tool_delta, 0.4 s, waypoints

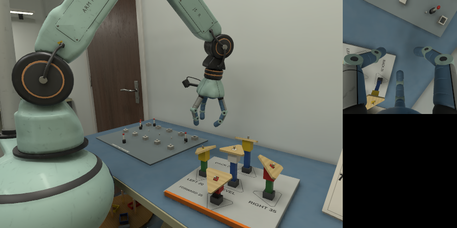R 110 207 756, -15 98 12, 81 5 58, 62, tips 0 -39 147, 34 19 147, -34 20 146. Base. Camera 348, -1 23 97, 100 4 0

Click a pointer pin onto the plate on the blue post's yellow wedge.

R639534575496480486501t500500500i500500500m500500500
